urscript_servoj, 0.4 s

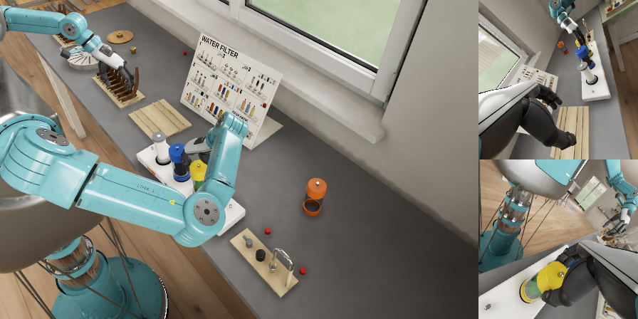R joints 47 42 -51 93 93 -83 -72, 409 -185 153, -1 0 -100, -32 95 0, 49, tips 14 12 124, 24 77 125, 6 76 125. L joints 73 73 -81 117 87 -47 -14, 422 252 234, 0 0 -100, -58 82 0, 62, tips 15 -8 125, 24 -85 126, 6 -85 126. Torso joints 384. Base. Camera 2 -773 948, 48 49 -73, 71 -70 0
servoj([0.8206, 0.7405, -0.8829, 1.6159, 1.6207, -1.4446, -1.2643]) # right
rq_move(124) # right
set_thumb([0.014, 0.012, 0.124]) # right
set_index([0.024, 0.077, 0.125]) # right
set_middle([0.006, 0.076, 0.125]) # right
servoj([1.2764, 1.2682, -1.4059, 2.0469, 1.5268, -0.8207, -0.2365]) # left
rq_move(89) # left
set_thumb([0.015, -0.008, 0.125]) # left
set_index([0.024, -0.085, 0.126]) # left
set_middle([0.006, -0.085, 0.126]) # left
set_torso([0.384])
set_base([0.000, 0.000, 0.0000])

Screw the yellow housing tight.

servoj([0.7265, 0.8188, -0.8343, 1.7463, 1.5374, -1.2604, -0.9760]) # right
rq_move(163) # right
set_thumb([0.017, 0.041, 0.118]) # right
set_index([0.022, 0.062, 0.123]) # right
set_middle([0.005, 0.063, 0.121]) # right
servoj([1.2769, 1.2676, -1.4059, 2.0463, 1.5267, -0.8216, -0.2364]) # left
set_index([0.024, -0.086, 0.126]) # left
set_middle([0.006, -0.086, 0.126]) # left
set_base([0.000, 0.000, 0.0001])
